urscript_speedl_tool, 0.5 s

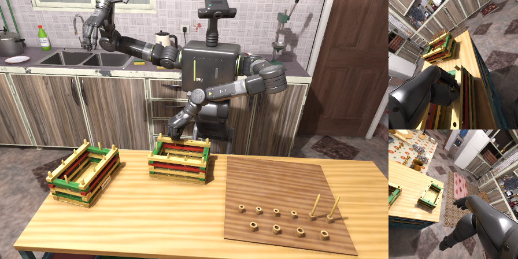R -397 304 1164, 1 100 0, -39 0 -92, 96, tips 15 -12 123, 21 106 124, 4 106 125, -13 107 122, -28 104 102. L -71 678 995, -2 100 -3, 96 3 29, 0, tips 15 -37 124, 24 -54 125, 6 -51 125, -10 -41 64, -22 -39 58. Base. Camera 806, 1 54 84, 100 -2 0

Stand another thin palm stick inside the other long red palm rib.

speedl(in_tool([0.000, 0.000, 0.000, 0.00, 0.00, 0.00]), a=5) # right
rq_move(0) # right
set_thumb([0.000, 0.000, 0.000]) # right
set_index([0.000, 0.000, 0.000]) # right
set_middle([0.000, 0.000, 0.000]) # right
set_ring([0.000, 0.000, 0.000]) # right
set_little([0.000, 0.000, 0.000]) # right
speedl(in_tool([0.000, 0.000, 0.000, 0.00, 0.00, 0.00]), a=5) # left
rq_move(238) # left
set_thumb([0.000, 0.010, 0.001]) # left
set_index([0.000, -0.008, 0.000]) # left
set_middle([0.000, -0.007, -0.001]) # left
set_ring([0.000, 0.000, 0.000]) # left
set_little([0.000, 0.000, 0.000]) # left
set_base([0.000, 0.000, 0.000])
